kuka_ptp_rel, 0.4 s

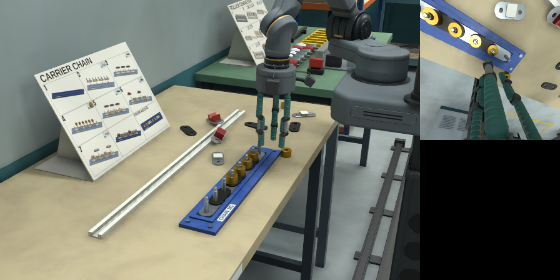R joints 43 -112 31 118 -9 35 -10, 294 200 930, 1 1 -100, 94 -33 0, 46. Torso joints 802. Base. Camera -81 1454 1471, 37 -84 -39, -91 -41 0

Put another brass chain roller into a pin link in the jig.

PTP_REL {A1 6.25, A2 -3.73, A3 -1.18, A4 12.45, A5 3.02, A6 -12.90, A7 -13.23}
